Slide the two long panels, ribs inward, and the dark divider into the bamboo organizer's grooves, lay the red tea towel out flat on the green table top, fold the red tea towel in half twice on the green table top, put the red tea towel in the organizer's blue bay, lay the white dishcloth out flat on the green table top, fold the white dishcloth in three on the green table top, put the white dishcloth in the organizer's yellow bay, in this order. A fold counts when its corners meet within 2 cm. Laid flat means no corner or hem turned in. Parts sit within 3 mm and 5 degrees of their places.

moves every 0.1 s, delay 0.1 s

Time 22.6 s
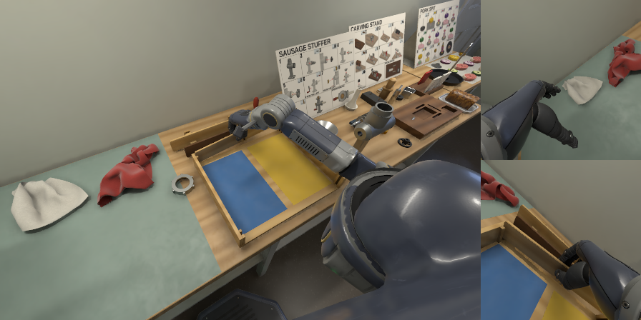C550 R495619378488599512437483576000t515542622i522558626m504556625r487553622l472554609e581595311 L363576282500600500550500413096t515512623i521394624m504394625r487393622l472396602e381592223 E470550

R501494501
R502496500499500502500
R501497499
hold
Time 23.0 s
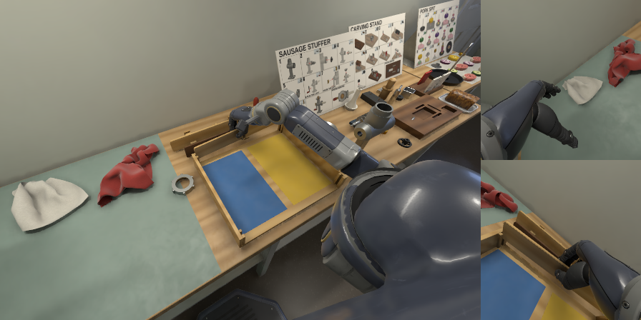C550 R495617379484598509438482576000t515542622i522558626m504556625r487553622l472554609e581595310 L363577282500600500550500413096t515512623i521394624m504394625r487393622l472396602e381593223 E470550

hold
hold
R500500499501500500500
R500500499502499501500
hold
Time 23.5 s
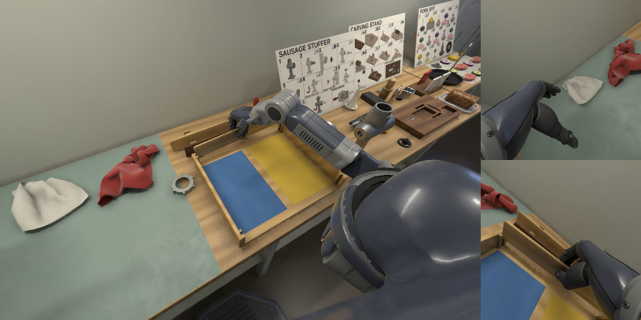C550 R495617379484598510438482576000t515542622i522558626m504556625r487554622l472554609e581595310 L363577282500600500550500413096t515512623i521394624m504394625r487393622l472396602e381593223 E470550

hold
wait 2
R501500499
R501501499499500501500
R501502499
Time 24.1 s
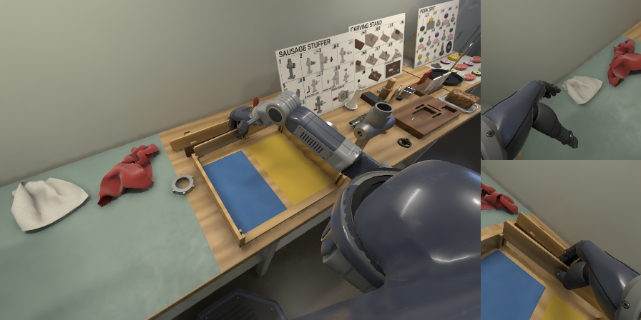C550 R495618379483598511437481575000t515542622i522558626m504556625r487553622l472554609e581596309 L363577282500600500550500413096t515512623i521394624m504394625r487393622l472396602e381593223 E470550

R502502500500500501500
R502502500499500502500
R501502499
R501502499499500501500
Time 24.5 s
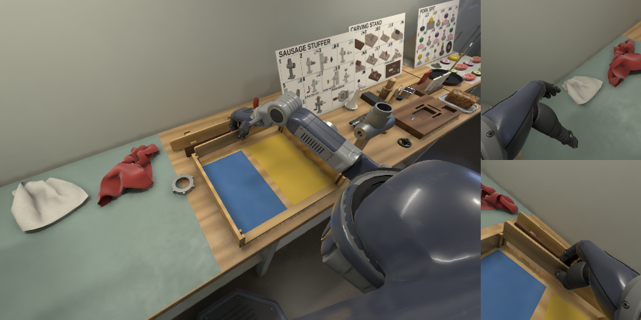C550 R495619379480598509438480576000t515542622i522559626m504556625r487553622l472554609e581597309 L363577282500600500550500413096t515512623i521394624m504394625r487393622l472396602e381593223 E470550

R501502499
R501501500500501501500
hold
hold
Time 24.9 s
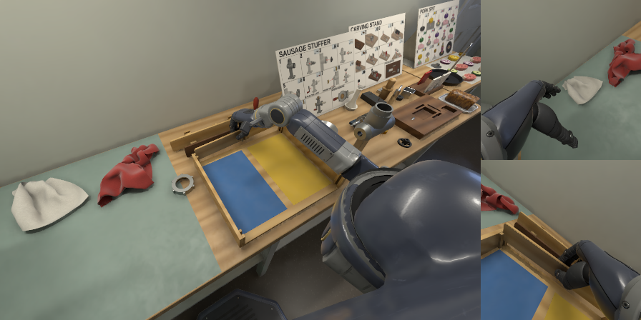C550 R495620379479597509438480576000t515542622i522558626m504556625r487553622l472554609e581598308 L363577282500600500550500413096t515512623i521394624m504394625r487393622l472396602e381593223 E470550

R501500499
R501502499500500501500
R501505499499500501500
R501507499499500501500
